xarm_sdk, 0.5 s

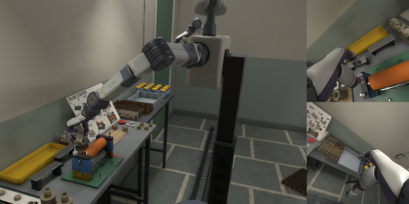R 341 -423 515, 0 0 -100, 100 0 0, 96, tips 15 -12 123, 21 106 124, 4 106 125, -13 107 122, -28 104 102. L 462 605 192, 1 1 -100, -98 -22 -1, 35, tips 15 -22 124, 24 -72 125, 6 -72 125, -10 -40 66, -21 -39 60. Base. Camera -241 1412 701, 37 -88 -30, -91 -40 4
right.set_servo_cartesian([340.8, -423.0, 514.8, -180.0, 0.0, 90.0])
right.set_gripper_position(850)
right.move_thumb(15.0, -12.0, 123.1)
right.move_index(21.1, 105.7, 124.2)
right.move_middle(4.0, 106.2, 125.3)
right.move_ring(-12.5, 106.7, 121.6)
right.move_little(-28.1, 104.4, 102.2)
left.set_servo_cartesian([461.6, 605.0, 192.2, -179.2, 0.4, -77.5])
left.set_gripper_position(314)
left.move_thumb(15.1, -21.6, 124.3)
left.move_index(23.9, -72.1, 125.2)
left.move_middle(6.0, -71.8, 125.3)
left.move_ring(-10.3, -39.9, 66.3)
left.move_little(-21.5, -39.1, 59.8)
base.move(0.0, 0.0, 0.0)

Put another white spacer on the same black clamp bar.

right.set_servo_cartesian([340.2, -422.5, 515.3, -180.0, 0.0, 90.0])
left.set_servo_cartesian([472.5, 494.4, 194.5, -179.1, 0.1, -72.7])
left.set_gripper_position(315)
left.move_thumb(15.2, -21.5, 124.4)
left.move_index(23.8, -72.4, 125.2)
left.move_middle(5.9, -71.9, 125.2)
left.move_ring(-10.2, -39.7, 65.9)
left.move_little(-20.6, -38.7, 59.5)
base.move(0.1, -0.1, 0.0)
